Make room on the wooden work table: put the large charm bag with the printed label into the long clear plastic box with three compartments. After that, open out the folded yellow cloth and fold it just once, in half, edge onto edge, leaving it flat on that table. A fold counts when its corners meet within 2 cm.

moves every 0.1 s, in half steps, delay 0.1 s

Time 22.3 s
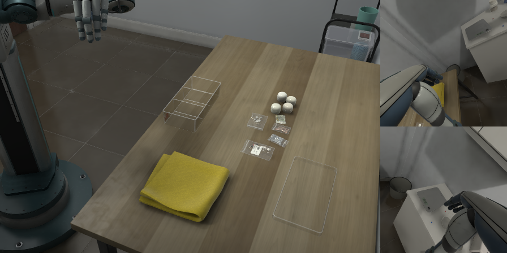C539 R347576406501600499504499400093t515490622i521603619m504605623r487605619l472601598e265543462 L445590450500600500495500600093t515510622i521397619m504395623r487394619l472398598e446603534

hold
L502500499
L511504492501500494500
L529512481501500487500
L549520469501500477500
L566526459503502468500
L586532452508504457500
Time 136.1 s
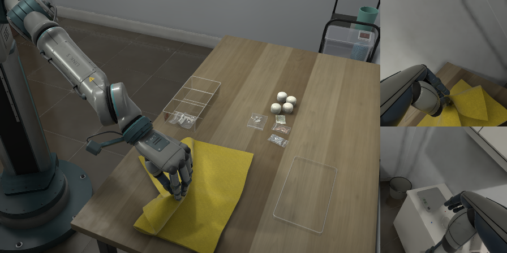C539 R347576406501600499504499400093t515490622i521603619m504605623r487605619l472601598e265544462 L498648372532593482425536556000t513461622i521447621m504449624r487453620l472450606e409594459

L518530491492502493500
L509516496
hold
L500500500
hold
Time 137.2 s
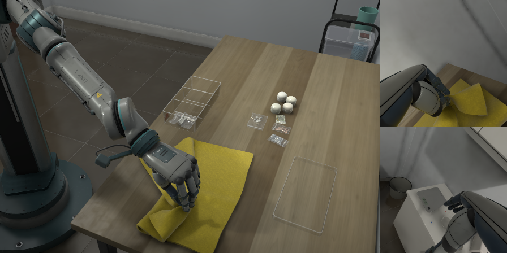C539 R347576406501600499504499400093t515490622i521603619m504605623r487605619l472601598e265544462 L500652370534591478427540555000t515461622i522446621m507447624r487449620l471447607e411600459

Lt500519501i499483502m498480500r500479500l500479501
Lt501523501i499478501m499484499r501487499l501485500
Lt500516501i500488500m500489499r501492499l501492500
Lt500505500i500495500m500495499l501495500
Lm500498500
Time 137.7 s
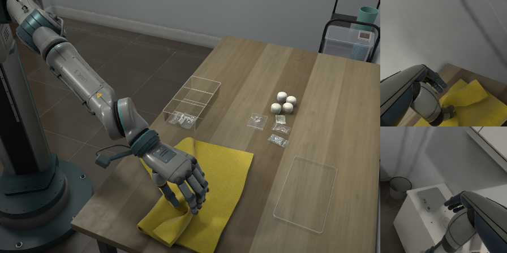C539 R347576406501600499504499400093t515490622i521603619m504605623r487605619l472601598e265544462 L500652370534591478427540555042t515481622i521424622m504425623r487426620l472425608e411600459

L500490500r500498500
L500472500
L500454503
L498442507501500502500
L493436520508502507500
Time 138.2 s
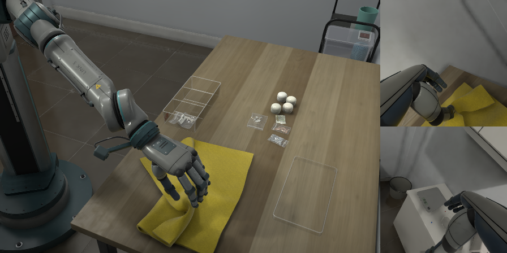C539 R347576406501600499504499400093t515490622i521603619m504605623r487605619l472601598e265544462 L500643371534592478427540555040t515480622i521425623m504425623r487424620l472423607e410593460

L485440541515502514500
L478448558520504517500
L472458570523506518500
L467468579523508518500
L461480586519510516500
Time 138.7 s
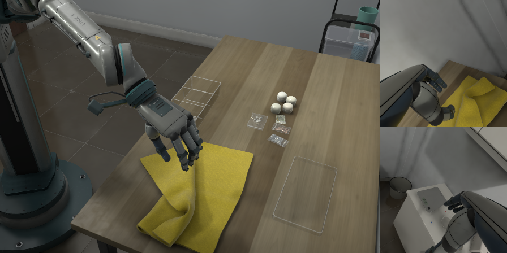C539 R347576406501600499504499400093t515490622i521603619m504605623r487605619l472601598e265544462 L493630387520598494426520564040t515480622i521425623m504425623r487424620l472423607e408569469

L459488590517512513500
L459490590516512511500
L464492583514510509500
L469494570513508508500
L480496550511506504500
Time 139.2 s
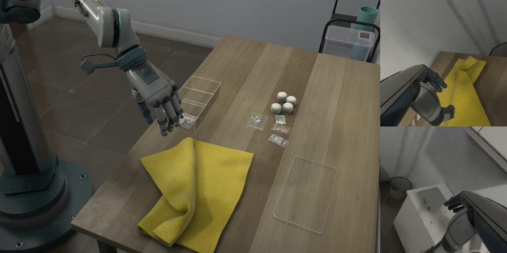C539 R347576406501600499504499400093t515490622i521603619m504605623r487605619l472601598e265544462 L483627410512599504432505573040t515480622i521425623m504425623r487424620l472423607e405551485

L492498523
hold
L502502499501500502500
hold
L500500500
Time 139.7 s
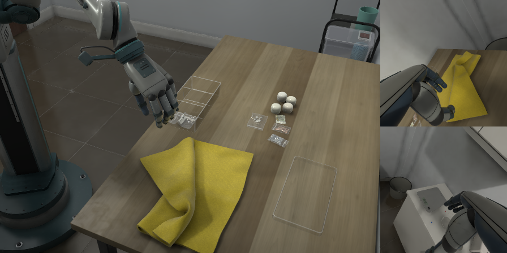C539 R347576406501600499504499400093t515490622i521603619m504605623r487605619l472601598e265544462 L482627413511599507433502574040t515480622i521425623m504425623r487424620l472423607e405549487

L500506500t500497500m500501500r500503500l500502500
L500518500500502500500t501489498i500504500m500503499
L499532498500504500500t500496500i500501500m500501500
L499542498500506500500t501489497i500506499m500504499
L497548500500508500500t499504501i500501500m500500501l501501500
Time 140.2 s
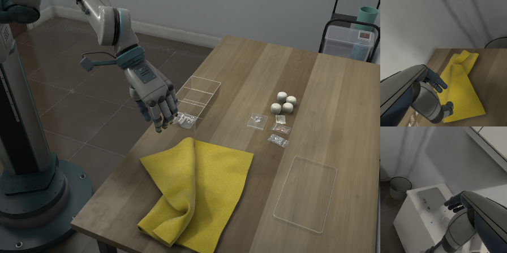C539 R347576406501600499504499400093t515490622i521603619m504605623r487605619l472601598e265544462 L481633412511599507435502576031t516473621i521427623m504427622r487427620l472425607e407551486

L499548498500508500500l501500500
L499548498499508498500i500498501
L499548498497506500500l500499500
L498548497498506501500l499500500
L499548498500508500500
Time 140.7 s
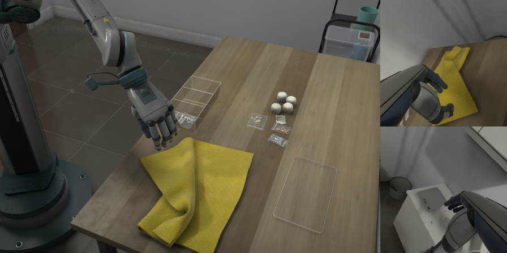C539 R347576406501600499504499400093t515490622i521603619m504605623r487605619l472601598e265544462 L481647412511599505440503580035t515477622i521427623m504427623r487427620l473425607e412555485

L499548498500508500500
L496548498500506500500l500501500
L499542498499506498500l501500500
L499536498499506498500
L499524498l500499500
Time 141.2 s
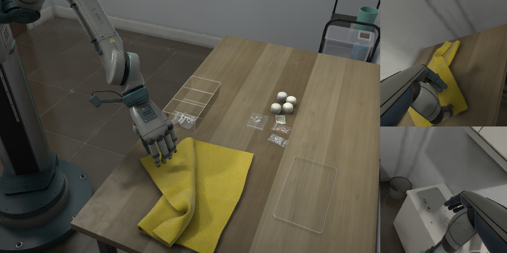C539 R347576406501600499504499400093t515490622i521603619m504605623r487605619l472601598e265544462 L480658411512599504445503584035t515477622i521427623m504427623r487427620l473426607e417561484

L500510500l500501500
Ll500500501
hold
hold
L500502500
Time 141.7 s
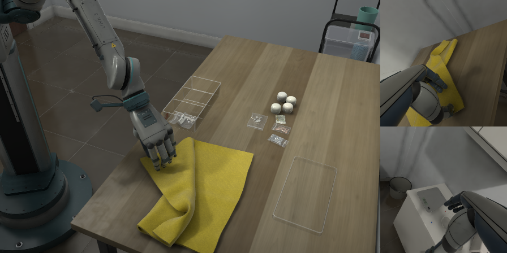C539 R347576406501600499504499400093t515490622i521603619m504605623r487605619l472601598e265544462 L480660411512599504445503584035t515477622i521427623m504427623r487427620l473425608e418561484

L500504500
L500506500
L500506500
L500506500
L500508500t501501500
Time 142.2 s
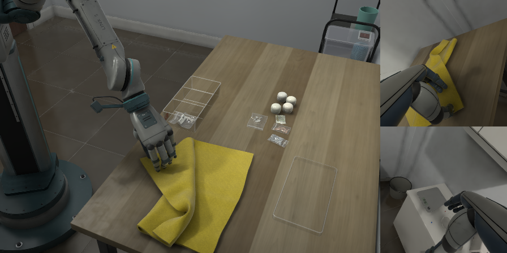C539 R347576406501600499504499400093t515490622i521603619m504605623r487605619l472601598e265544462 L480661411512599504445504584035t514477622i521427623m504427623r487427620l473426608e418562483

hold
hold
Lt501496501i500508500m500506500r500506500l500504500
L500508500
Lt501496500i500509499m500506499r500506500l500504500
Lt501494500i500509499m500506500r500506500l500505500
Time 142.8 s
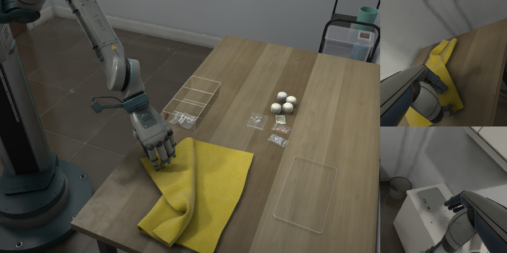C539 R346575406501600499504499400093t515490622i521603619m504605623r487605619l472601598e265544462 L480661411512599504445504584027t514475622i521434623m504432623r487433620l473429608e418562483

Lt501494500m500506500r500506500l500506500
Lt501495500m500505500r500506500
Lt501494500m500506500r500506500l500505500
Lt501494500i500505499m500506500r500506500l500505500
Lt501494500m500506500r500506500
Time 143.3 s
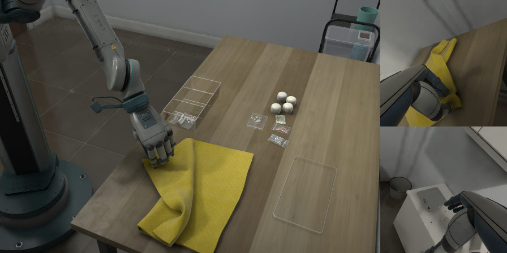C539 R346575406501600499504499400093t515490622i521603619m504605623r487605619l472601598e265544462 L480661411512599504445504584014t514469622i521441622m504441623r487442620l472437608e418562483

Lt501494500i500505499m500506500r500506500l500505500
Lt501494500i500504499m500506500r500506500l500505500
Lt501494500i500504499m500506500r500506500l500505499
Lt501493499i500504498m500507499r500505500l500505499
L501508502t501498499i500504499m500506499
